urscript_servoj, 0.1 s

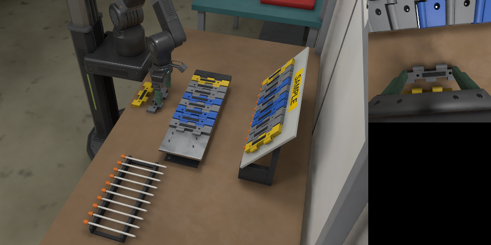R joints 39 34 106 0 40 -38, 326 -298 52, 0 0 -100, -2 -100 0, 97. Torso joints 480. Base. Camera 740 -1357 1009, -21 68 -70, 96 29 -1
servoj([0.6787, 0.5941, 1.8520, 0.0021, 0.6897, -0.6622])
rq_move(29)
set_torso([0.480])
set_base([0.000, 0.000, 0.0000])

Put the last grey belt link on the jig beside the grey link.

servoj([0.6786, 0.6051, 1.8519, 0.0030, 0.6801, -0.6651])
